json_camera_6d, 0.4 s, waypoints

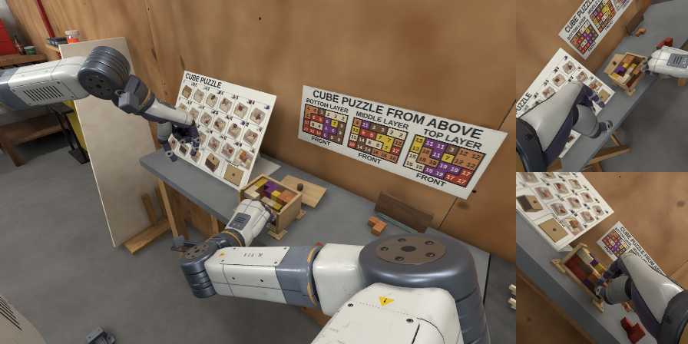R 9 119 638, 45 27 85, 26 -95 16, 0, tips 15 40 123, 17 53 124, 6 43 71, -10 40 62, -21 39 57. L -178 -44 612, 1 81 58, -87 29 -40, 17, tips 15 -24 125, 16 -69 125, 6 -44 74, -10 -40 66, -21 -39 60. Camera 516, 0 -81 -59
{"right": {"position": [0.009, 0.119, 0.638], "rotation": [-0.855, -0.145, 0.497, 0.256, -0.953, 0.163], "gripper": 0.000, "thumb": [0.015, 0.040, 0.123], "index": [0.017, 0.053, 0.124], "middle": [0.006, 0.043, 0.071], "ring": [-0.010, 0.040, 0.062], "little": [-0.021, 0.039, 0.057]}, "left": {"position": [-0.178, -0.044, 0.612], "rotation": [0.494, 0.506, -0.707, -0.869, 0.293, -0.398], "gripper": 0.017, "thumb": [0.015, -0.024, 0.125], "index": [0.016, -0.069, 0.125], "middle": [0.006, -0.044, 0.074], "ring": [-0.010, -0.040, 0.066], "little": [-0.021, -0.039, 0.060]}}

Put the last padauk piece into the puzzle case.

{"right": {"position": [0.018, 0.120, 0.650], "rotation": [-0.853, -0.137, 0.503, 0.247, -0.956, 0.158], "gripper": 0.000, "thumb": [0.015, 0.037, 0.124], "index": [0.016, 0.057, 0.125], "middle": [0.006, 0.043, 0.074], "ring": [-0.010, 0.040, 0.066], "little": [-0.021, 0.039, 0.059]}, "left": {"position": [-0.178, -0.044, 0.613], "rotation": [0.494, 0.506, -0.707, -0.869, 0.293, -0.398], "gripper": 0.017, "thumb": [0.016, -0.024, 0.125], "index": [0.015, -0.069, 0.125], "middle": [0.006, -0.044, 0.074], "ring": [-0.010, -0.040, 0.066], "little": [-0.022, -0.039, 0.059]}}
